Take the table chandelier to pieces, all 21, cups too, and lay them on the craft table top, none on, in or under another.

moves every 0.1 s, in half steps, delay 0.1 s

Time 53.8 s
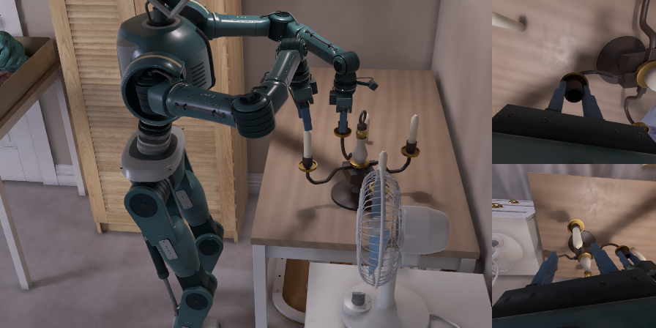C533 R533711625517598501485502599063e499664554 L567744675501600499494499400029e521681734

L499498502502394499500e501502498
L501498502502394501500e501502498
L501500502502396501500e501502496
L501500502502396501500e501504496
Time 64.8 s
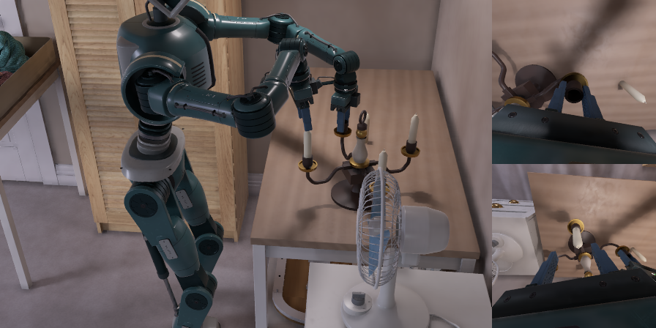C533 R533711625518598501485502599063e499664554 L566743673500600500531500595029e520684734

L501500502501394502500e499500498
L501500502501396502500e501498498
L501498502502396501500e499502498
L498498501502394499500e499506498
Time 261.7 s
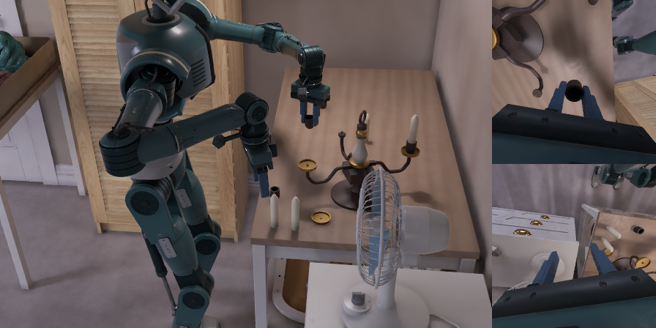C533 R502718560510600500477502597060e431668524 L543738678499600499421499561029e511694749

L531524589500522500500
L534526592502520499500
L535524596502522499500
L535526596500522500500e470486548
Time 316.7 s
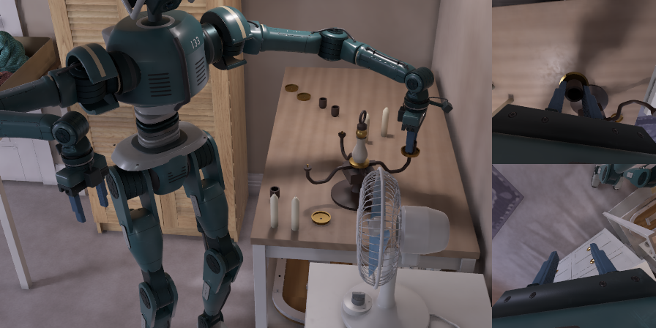C533 R404718539506600493557502582060e330668568 L613744644500600499456499410029e558682695

L500500500500482500500
L500500500500462500500
L499500498500438500500e502494499
L499500498500416500500
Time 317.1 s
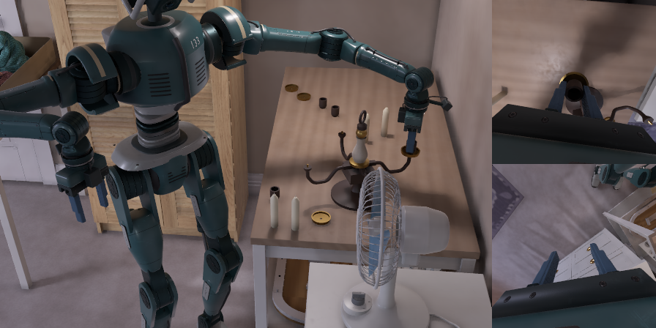C533 R404718539506600493557502582060e330668568 L613744644500600499481499402029e558682695

L501500498500402500500
L502500499500396500500
L502500499499394498500
L502500499499394498500
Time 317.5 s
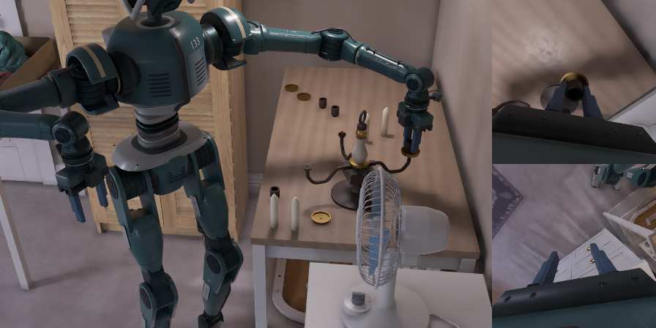C533 R404718539506600493557502582060e330668568 L612744644500600500544500410029e558682695

L502500499499394498500
L500500500499392498500e501496502
L500502500499392498500e501494504
L500502500499394498500
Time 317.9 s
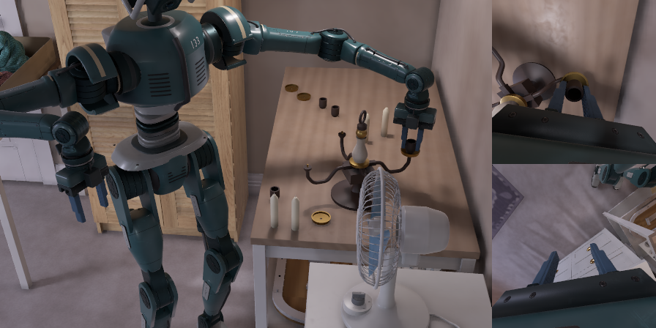C533 R404718539506600493557503582060e330668567 L612744644500600501597500476029e558682695

L500502500499392498500
L500502500499394498500
L500502500499394498500
L499502498499394498500
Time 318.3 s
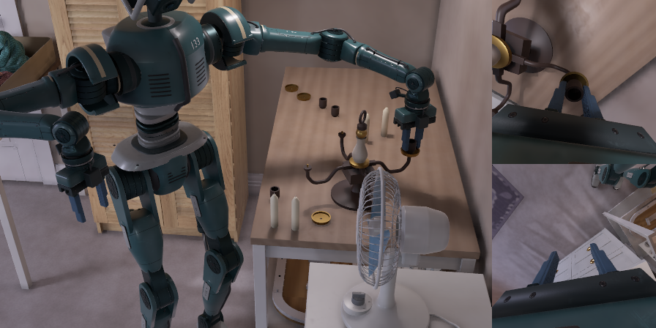C533 R404718539506600493557502582060e330668568 L612744643500600501586500552030e558683695

L499502498500392500500
L498502499500394500500e500498500
L498500499500394500500e500496500
L498500499500396500500e500498500
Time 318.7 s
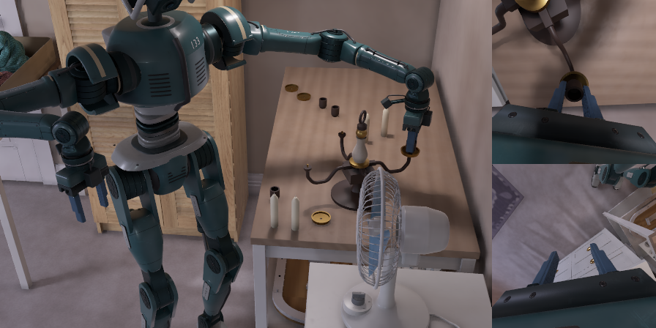C533 R404718539506600493557503582060e330667568 L613744643500600501524499597030e558683695

L498500499500394500500
L498500499500394500500
L497500497498394501500
L497500497498394501500
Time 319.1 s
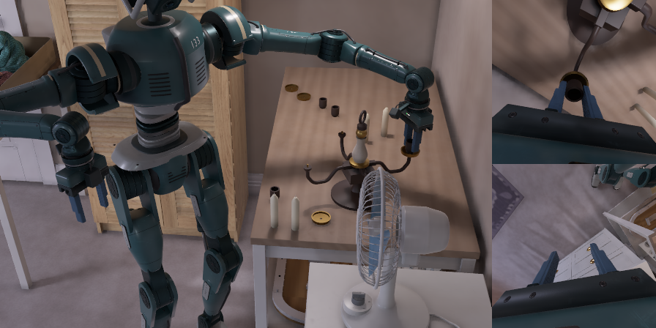C533 R404718539506600493557502582060e330668568 L613744643499600501457499590029e558683695

L497502497498394501500
L497502497498394501500e501498502
L498502499499392498500
L499502498499396498500
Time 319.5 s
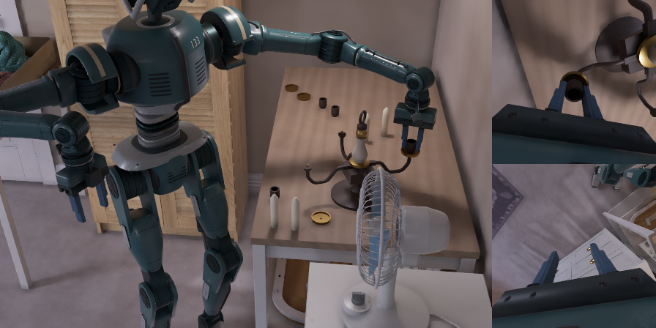C533 R404718539506600493557502582060e330668568 L614744644499600500403499524029e558684694

L499502498499406498500
L499502498499420498500
L501502498499442498500
L501502498499462498500
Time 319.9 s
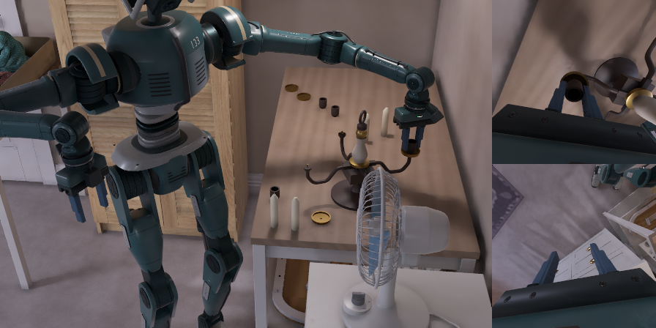C533 R404718539506600493557502582060e330668568 L613744644499600500404499470029e558685694

L500502500499480498500
L500502500
hold
hold
L500500500499500498514
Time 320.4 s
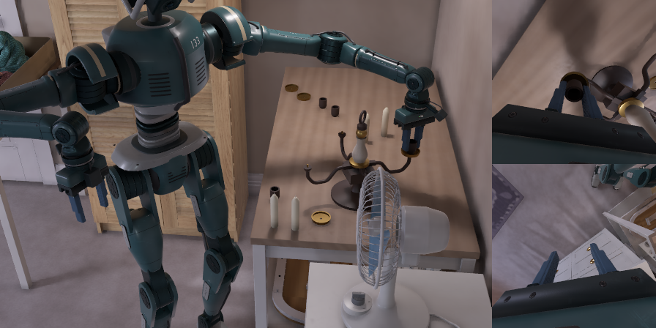C533 R404718539506600493557502582060e330668568 L613744644499600499409499459029e558685694

L500498500500500500512
hold
hold
hold
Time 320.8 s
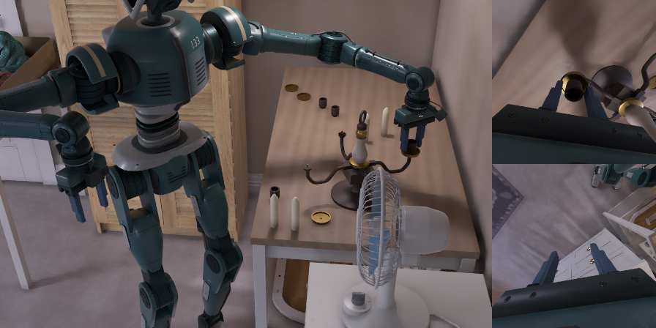C533 R404718539506600493557502582060e330668568 L613744644499600499409499459041e558685694

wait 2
L501500502499518498500
L501500502499538498500
L500500500500562500500
L499500498500584500500e502492499
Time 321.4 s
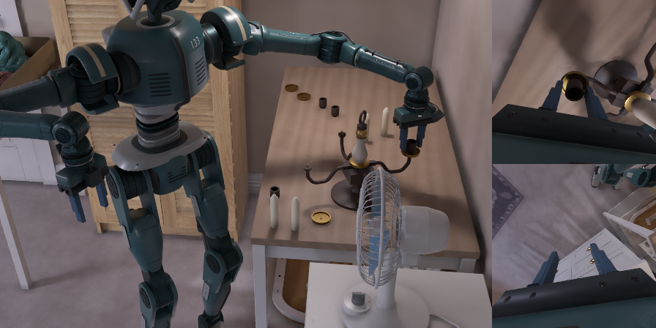C533 R404718539506600493557502582060e330668568 L613744644500600499403500477041e558685695

L499500498500596500500
L500500500500604500500
L500500500500606500500
L500502500500606500500
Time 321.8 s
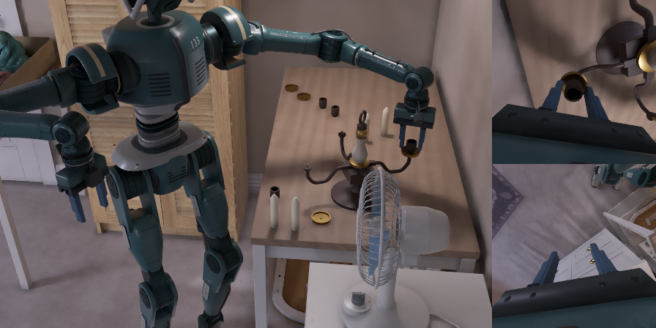C533 R404718539506600493557502582060e330668568 L613744643499600500416500555041e558684695

L500500500500606500500
L500500500500604500500
L501500502500606500500e502492499
L502502501500606500500e502492499
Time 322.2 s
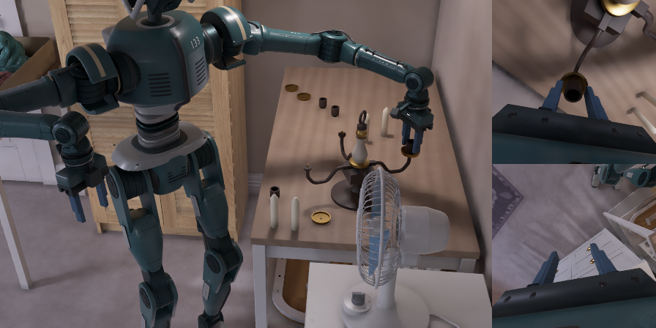C533 R404718539506600493557502582060e330667568 L613744643499600500479500598041e558684695

L502500499500606500500e502494499
L500500500502606499500
L500498500500606500500
L500500500500606500500
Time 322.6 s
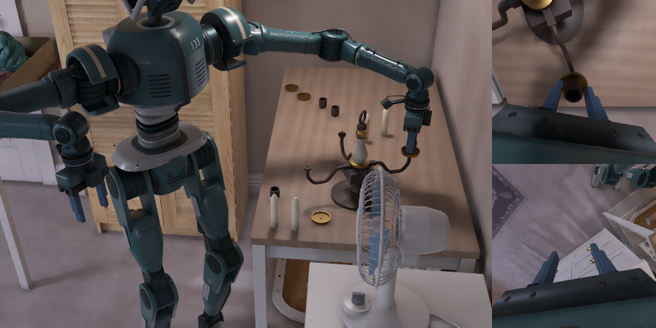C533 R404718539506600493557502582060e330668568 L612744643500600501546499589041e558683695

L498500501500606500500
L498500501500608500500
L501500502500604500500
L500500500500604500500e500492500
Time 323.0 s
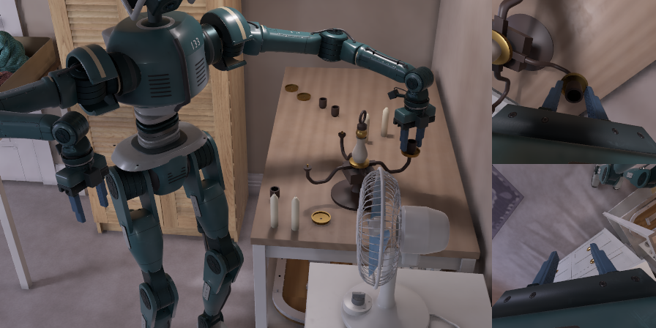C533 R404718539506600493557502582060e330668567 L612744644500600501598499522041e558683695

L500500500500606500500
L500500500500608500500
L500500500500608500500
L500500500500606500500
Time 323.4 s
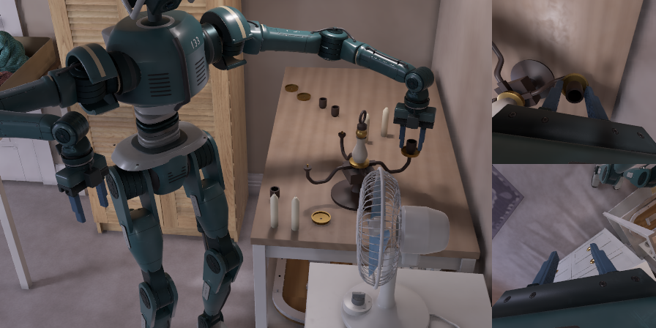C533 R404718539506600493557502582060e330668568 L612744644501600500584500446041e558682695

L500500500500606500500
L500500500500606500500
L500500500500608500500e502494499
L500500500500606500500e502492499
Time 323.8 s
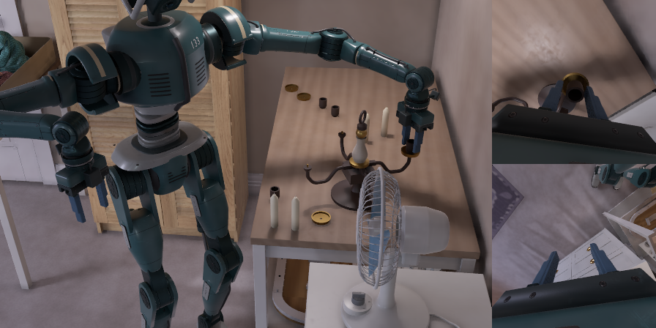C533 R404718539506600493557502582060e330668568 L612744645500600500522500402041e558682695

L502498499499592498500
L500500500500580500500
L498502501500558500500
L499500498500538500500
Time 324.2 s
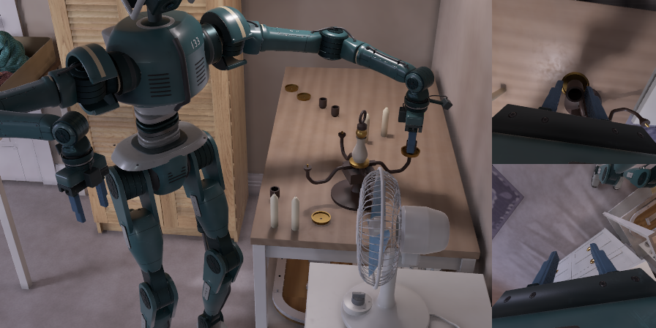C533 R404718539506600493557502582060e330668568 L613744645500600500468500405041e558682695

L500500500500518500500
hold
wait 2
L500500500500500500496
hold
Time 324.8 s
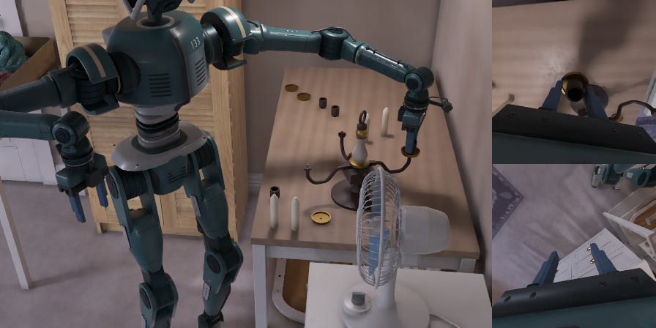C533 R404718539506600493557502582060e330668568 L613744644500600499457500410041e558682695

hold
L500500500500500500496
hold
L500500500500500500496
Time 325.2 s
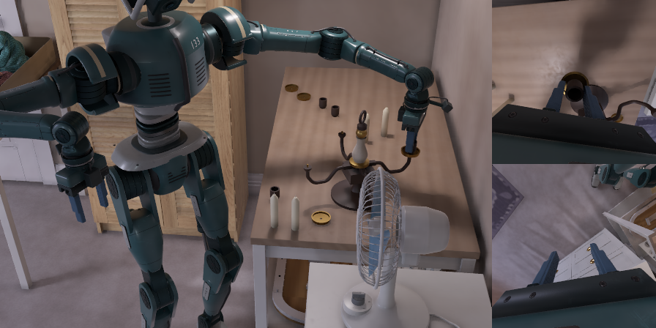C533 R404718539506600493557502582060e330668568 L613744644500600499457500410033e558682695

hold
L500500500500500500496
hold
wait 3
L500500500500484500500
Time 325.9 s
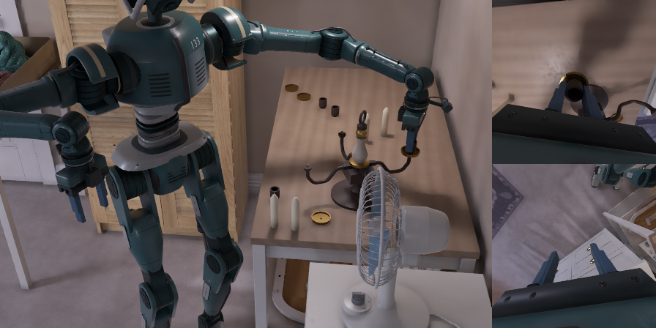C533 R404718539506600493557502582060e330668568 L613744644500600499457499410030e558682695

L500500500500462500500
L500500500500436500500
L500500500500418500500
L502500499500404500500
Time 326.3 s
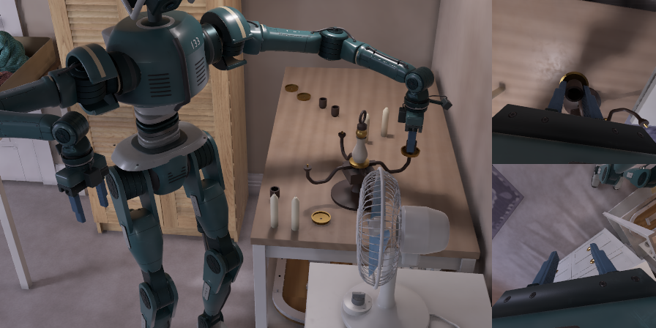C533 R404718539506600493557502582060e330668568 L613744644500600499482499402030e558682695

L502500499500398500500e500496500
L502500499499394498500e501494502
L500500500499392498500
L500500500499394498500
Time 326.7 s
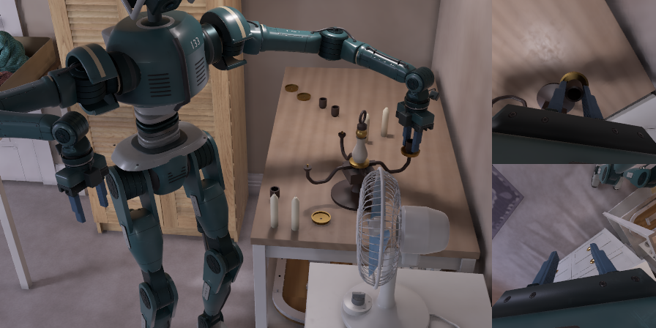C533 R404718539506600493557502582060e330668568 L612744644500600500553500415030e558682695

L500500500500394500500
L500500500500394500500
L500500500499392498500
L500502500499394498500e500498506
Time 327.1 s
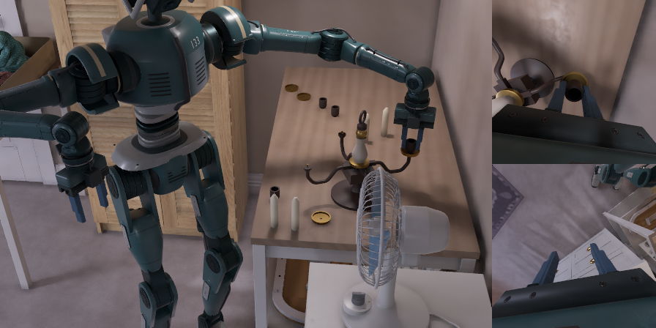C533 R404718539506600493557502582060e330667568 L612744644500600501599500486030e558683695

L500502500499394498500e501496504
L499502498499394498500
L499502498499392498500
L499502498499392498500
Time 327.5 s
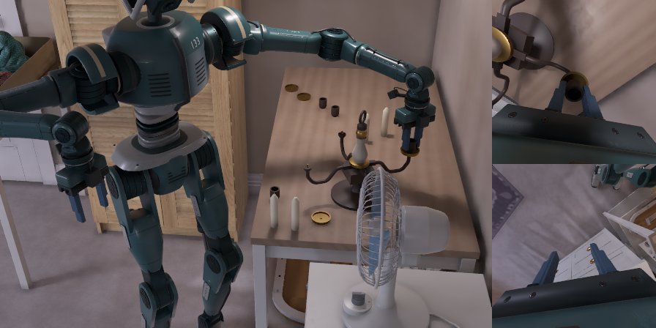C533 R404718539506600493557502582060e330668568 L612744643500600501586500551030e558682695

L499502498500394500500
L498502499500396500500
L498500499500394500500e500498500
L498500499500394500500e500496500
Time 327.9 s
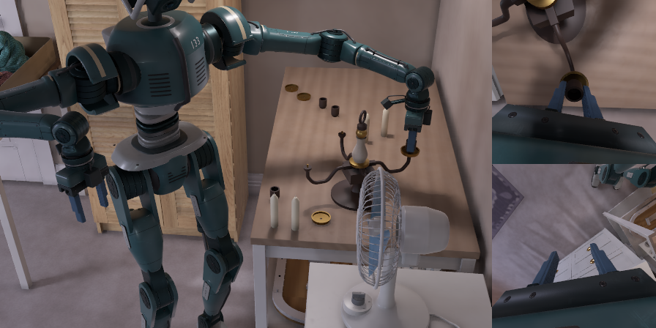C533 R404718539506600493557502582060e330667568 L613744643500600501514499599030e558683695

L498500499500394500500
L498500499500394500500
L498502499498392501500
L498502499498394501500
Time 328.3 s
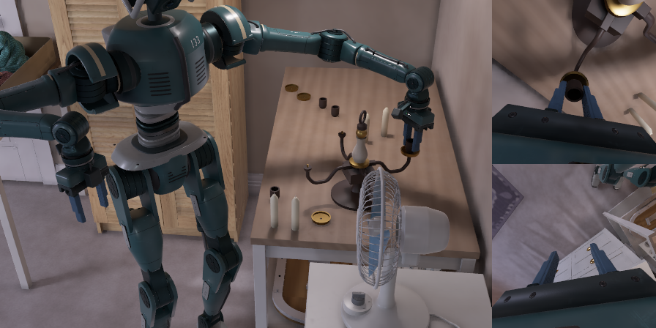C533 R404718539506600493557502582060e330667568 L613744643499600501440499580030e558684695

L497502497500394500500
L499502496500392500500e501498502
L499502496499396498500e501496504
L499502498499406498500
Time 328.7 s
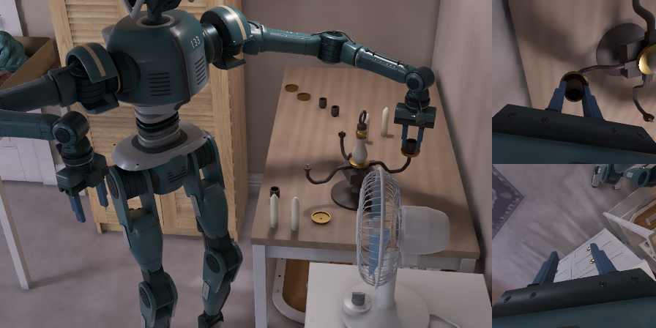C533 R404718539506600493557503582060e330668568 L614744644498600500403499524030e558684694

L499502498499420498500
L500502500499442498500
L500502500499462498500
L500502500499482498500
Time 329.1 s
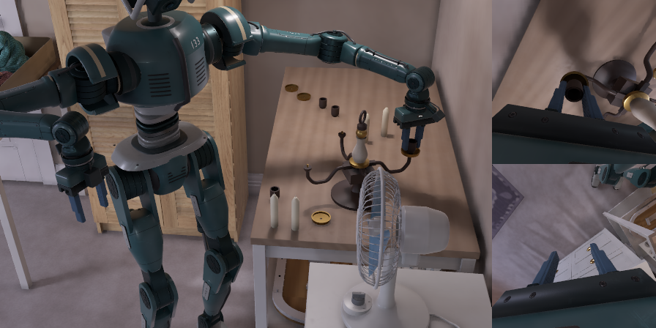C533 R404718539506600493557502582060e330668568 L613744644499600499407499464030e558684695

hold
hold
L502502499501500498514
L502500501501500498512
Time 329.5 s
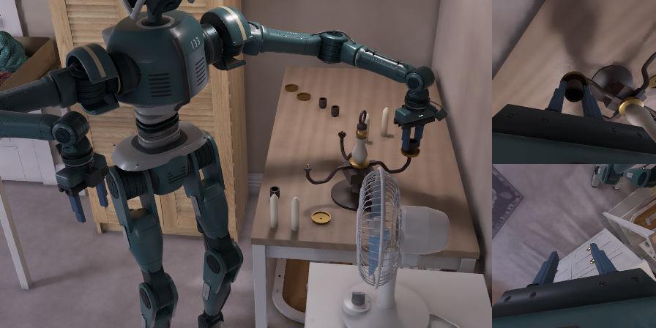C533 R404718539506600493557502582060e330668568 L613744644499600499409499459030e558685695

hold
hold
hold
hold
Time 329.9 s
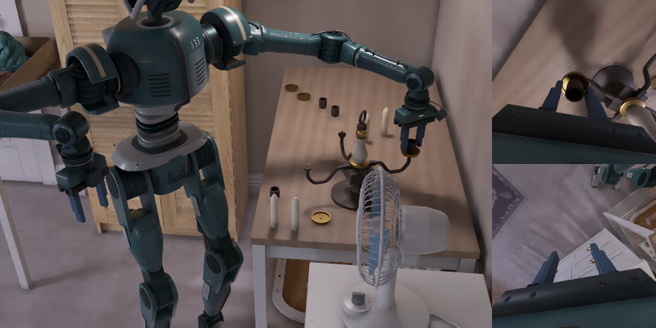C533 R404718539506600493557502582060e330668568 L614744644500600500409500459042e558684695

hold
L500500500500516500500
L500500500500536500500
L500500500500562500500
L500500500500584500500
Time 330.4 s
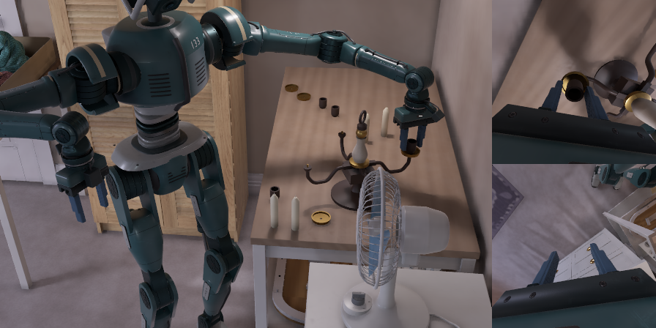C533 R404718539506600493557502582060e330668568 L614744644500600500401500483042e558684695

L500500500500598500500
L500500500500602500500e502492499
L500500500501606502500
L502498499500606500500
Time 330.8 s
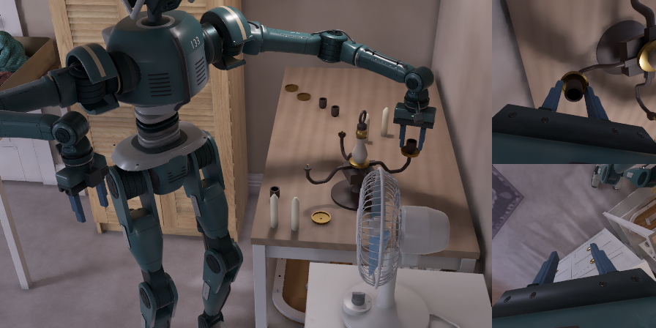C533 R404718539506600493557502582060e330667568 L614743644499600500416499555042e558683695

L500500500500606500500
L501500502500606500500
L500500500500606500500
L500500500500604500500
